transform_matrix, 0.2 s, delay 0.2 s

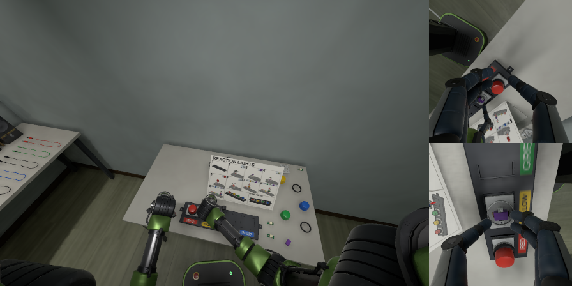R 415 1 72, -3 2 -100, -97 26 4, 32, tips 0 -24 145, 12 25 146, -12 24 146. L 401 206 178, 0 0 -100, 92 40 0, 25, tips 0 21 145, 12 -20 147, -12 -21 147. Base. Camera 111 -4 1024, 66 -4 -75, -6 -100 0
right matrix: -0.258 -0.966 -0.034 0.415 -0.966 0.258 0.017 0.001 -0.007 0.037 -0.999 0.072; gripper: 0.032; thumb: 0.000 -0.024 0.145; index: 0.012 0.025 0.146; middle: -0.012 0.024 0.146
left matrix: -0.402 0.916 -0.001 0.401 0.916 0.402 0.001 0.206 0.001 0.000 -1.000 0.178; gripper: 0.025; thumb: 0.000 0.021 0.145; index: 0.012 -0.020 0.147; middle: -0.012 -0.021 0.147
base: 0.000 0.000 0.000

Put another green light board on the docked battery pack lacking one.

right matrix: -0.271 -0.962 -0.040 0.421 -0.963 0.271 0.010 -0.011 0.001 0.041 -0.999 0.204; thumb: 0.000 -0.025 0.145; index: 0.012 0.025 0.147
left matrix: -0.394 0.919 0.000 0.399 0.919 0.394 0.001 0.198 0.001 0.000 -1.000 0.184; gripper: 0.024; thumb: 0.000 0.022 0.146
